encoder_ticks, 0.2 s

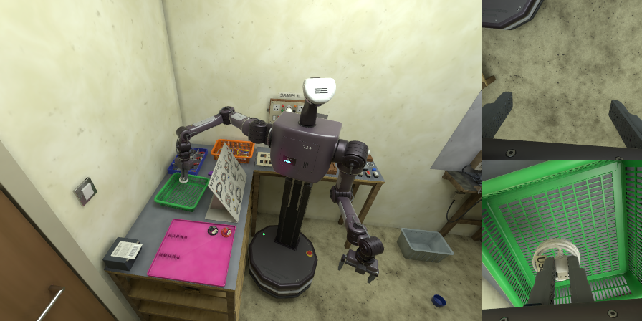R joints 98 123 -106 92 -70 2 57, 219 -645 922, 21 1 -98, -4 100 0, 14. L joints -17 1 20 119 25 -105 -43, 323 368 841, 0 0 -100, 0 100 0, 110. Torso joints 776. Base. Camera 991 143 1818, -72 -37 -59, -46 89 0
3159,3447,836,3097,1254,2071,2696,14,1856,2056,2271,3405,2334,854,1559,110,776,0,0,2048

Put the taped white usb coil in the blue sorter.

3184,3477,835,3067,1246,2038,2816,0,1856,2054,2271,3401,2334,858,1558,110,777,0,0,2048
